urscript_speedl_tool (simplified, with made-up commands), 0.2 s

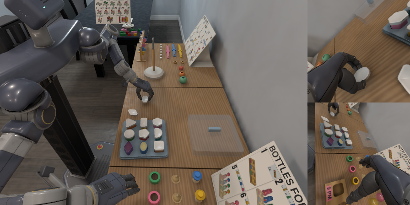R -125 546 187, 0 100 0, 68 0 73, 96, tips 15 -12 123, 21 106 124, 4 106 125, -13 107 122, -28 104 102. L -66 729 820, 2 100 0, -100 2 7, 34, tips 15 -22 124, 24 -72 125, 6 -71 125, -10 -41 57, -21 -41 53. Camera 759, -1 68 73, 100 2 0

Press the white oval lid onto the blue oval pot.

right: speedl(in_tool([0.000, 0.000, 0.000, 0.00, 0.00, 0.00]), a=5)
right: rq_move(0)
right: set_thumb([0.000, 0.000, 0.000])
right: set_index([0.000, 0.000, 0.000])
right: set_middle([0.000, 0.000, 0.000])
right: set_ring([0.000, 0.000, 0.000])
right: set_little([0.000, 0.000, 0.000])
left: speedl(in_tool([0.005, -0.015, -0.125, 0.00, 0.00, 0.00]), a=5)
left: rq_move(202)
left: set_thumb([0.000, 0.000, 0.000])
left: set_index([0.000, 0.000, 0.000])
left: set_middle([0.000, 0.000, 0.000])
left: set_ring([-0.002, -0.004, -0.005])
left: set_little([-0.004, -0.006, -0.012])
